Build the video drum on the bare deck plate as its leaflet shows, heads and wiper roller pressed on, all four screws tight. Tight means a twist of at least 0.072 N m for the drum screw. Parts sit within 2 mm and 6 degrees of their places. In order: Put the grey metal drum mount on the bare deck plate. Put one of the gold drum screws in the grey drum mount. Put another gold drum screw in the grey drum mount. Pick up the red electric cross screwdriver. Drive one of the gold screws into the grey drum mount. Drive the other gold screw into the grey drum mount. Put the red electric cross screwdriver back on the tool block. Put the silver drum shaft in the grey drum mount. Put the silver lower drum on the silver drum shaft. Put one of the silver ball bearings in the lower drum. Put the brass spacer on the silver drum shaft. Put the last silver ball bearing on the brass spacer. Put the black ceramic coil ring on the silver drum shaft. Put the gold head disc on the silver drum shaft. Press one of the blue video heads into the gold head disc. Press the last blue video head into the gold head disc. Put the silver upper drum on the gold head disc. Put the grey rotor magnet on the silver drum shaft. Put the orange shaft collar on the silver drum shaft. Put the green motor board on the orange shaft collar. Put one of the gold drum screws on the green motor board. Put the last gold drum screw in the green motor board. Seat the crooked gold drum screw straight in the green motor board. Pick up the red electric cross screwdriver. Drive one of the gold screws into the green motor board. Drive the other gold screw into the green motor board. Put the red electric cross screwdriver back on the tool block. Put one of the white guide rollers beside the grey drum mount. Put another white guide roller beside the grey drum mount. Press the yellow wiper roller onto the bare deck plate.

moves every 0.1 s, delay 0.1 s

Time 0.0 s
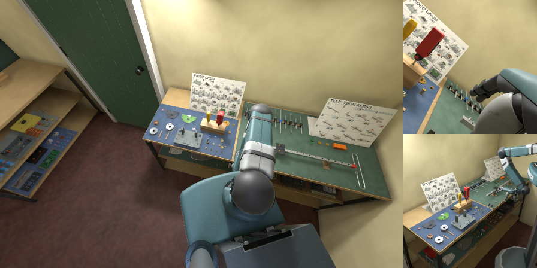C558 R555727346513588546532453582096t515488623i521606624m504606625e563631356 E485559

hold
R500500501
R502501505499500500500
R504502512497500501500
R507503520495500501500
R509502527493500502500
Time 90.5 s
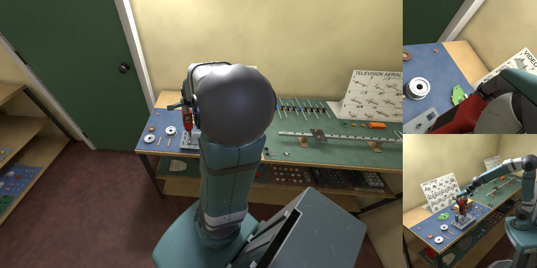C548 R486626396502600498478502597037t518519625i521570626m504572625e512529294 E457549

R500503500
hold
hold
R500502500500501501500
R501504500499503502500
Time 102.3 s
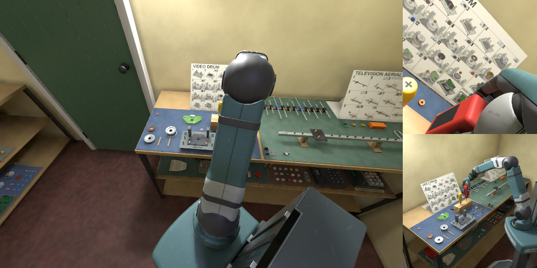C548 R553631430505600497521502598037t520519624i521570626m503572625e525540326 E457549

R499508500
R500505500
hold
hold
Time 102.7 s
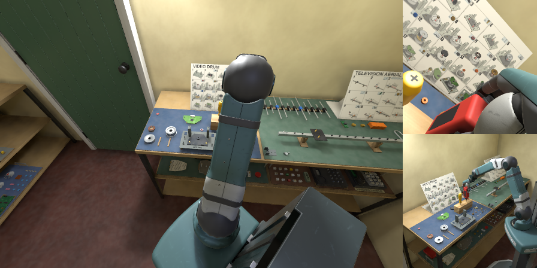C548 R553634430505600497521502598037t520519624i521570626m503572625e525541327 E457549

hold
R500500500t500515497i500490498m500496499
Rt500501500i500499500m500499500
Rt500498500i500502500m500502500
Rt500496500i500504500m500504500
Rt499492500i500512500m500511500
Rt497486499i500517499m501515500
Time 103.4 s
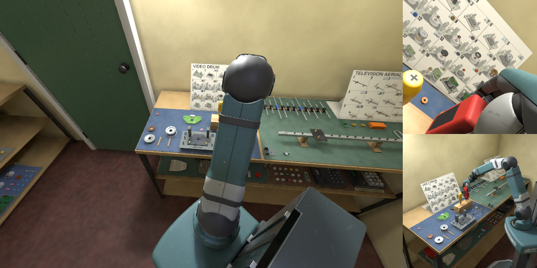C548 R553634430505600497521502598044t520516625i521574626m503575625e525541327 E457549

Rt496491500i500512499m501510500
hold
Rt498500500
hold
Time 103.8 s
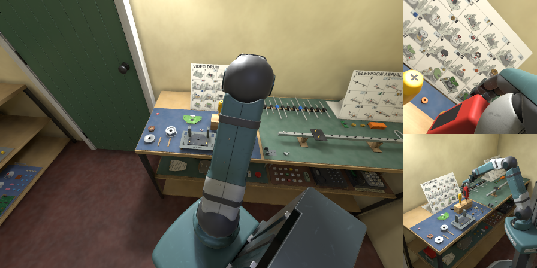C548 R553634430505600497521502598067t516505624i521588625m503587625e525541327 E457549

R499496500t499501500i500499500
R499490500
R500482500
R500475500
R500473500
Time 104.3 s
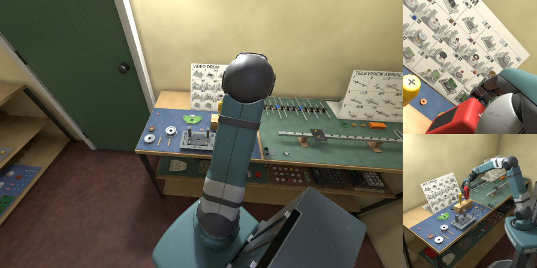C548 R553628430505600497521502598066t515506624i521587625m504587625e525539325 E457549

R500477500
R500484500
R500493500
hold
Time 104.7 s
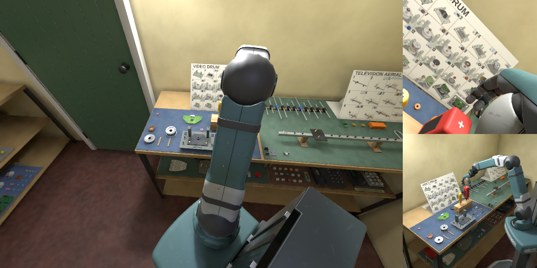C548 R553620430505600497521502598066t515506624i521587625m504587625e524538323 E457549

hold
hold
Rt500498500i499503501m501495499
Rt499492501i497509501m501478490
Rt500486500i496513500m501464472
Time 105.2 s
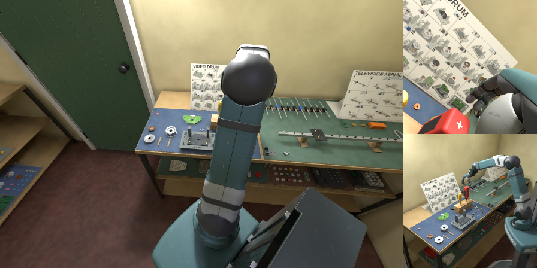C548 R553620430505600497521502598067t515503625i520592626m504578623e524538323 E457549

Rt500485499i495514498m502465460
Rt501490498m501480462
Rt500495499
hold
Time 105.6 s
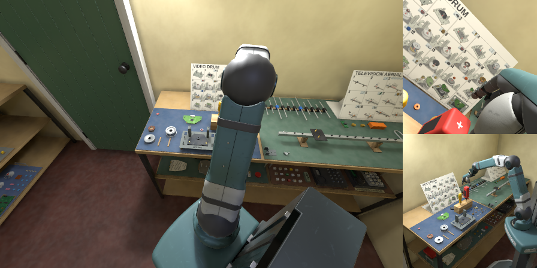C548 R553620430505600497521502598070t515489623i515604624m506544577e524538323 E457549

Rm500500497
hold
hold
R495495496500500500500t500514502i500491501
R489491491501499500500t500517500i500487501
